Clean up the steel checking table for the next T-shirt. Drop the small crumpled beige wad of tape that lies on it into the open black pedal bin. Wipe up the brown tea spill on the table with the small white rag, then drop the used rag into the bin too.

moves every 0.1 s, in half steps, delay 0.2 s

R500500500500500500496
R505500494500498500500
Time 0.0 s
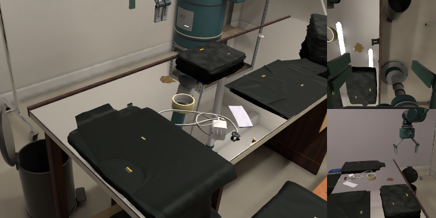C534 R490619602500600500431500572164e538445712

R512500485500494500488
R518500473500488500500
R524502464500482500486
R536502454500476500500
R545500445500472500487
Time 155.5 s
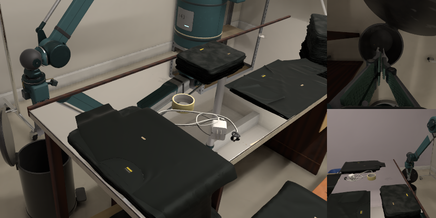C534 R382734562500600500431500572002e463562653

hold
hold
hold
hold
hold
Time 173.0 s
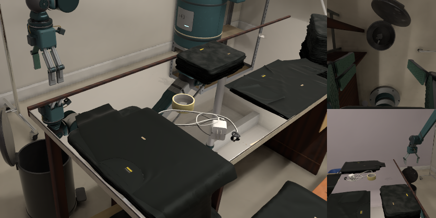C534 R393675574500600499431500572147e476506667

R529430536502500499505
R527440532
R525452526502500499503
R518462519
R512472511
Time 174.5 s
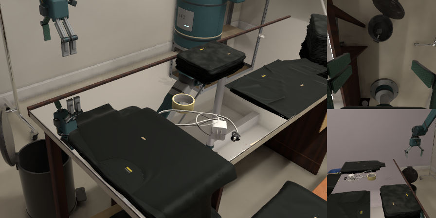C534 R402654584500600500431500572164e486486678

hold
hold
hold
hold
hold
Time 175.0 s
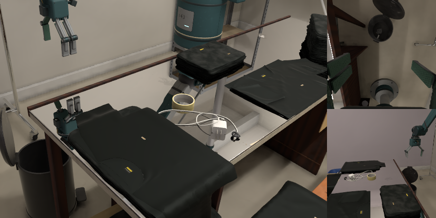C534 R402654584500600500431500572164e486486678

hold
hold
hold
hold
hold
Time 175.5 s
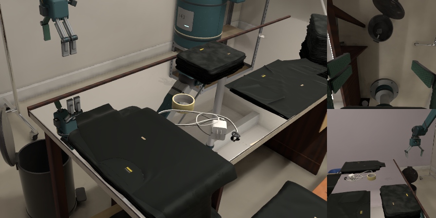C534 R402654584500600500431500572164e486486678

done
